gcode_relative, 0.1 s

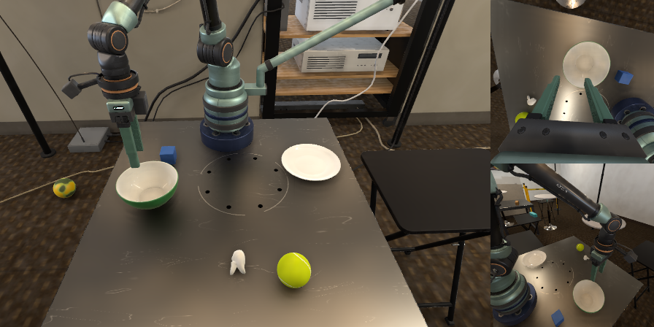R 321 -185 181, 4 -2 -100, -99 -10 -4, 49. Camera 831 25 570, -77 3 -64, 4 100 0

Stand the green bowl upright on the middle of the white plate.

G91 G1 X7.9 Y-1.2 Z-16.1 A2.1 B3.5 C-0.7 S49.0
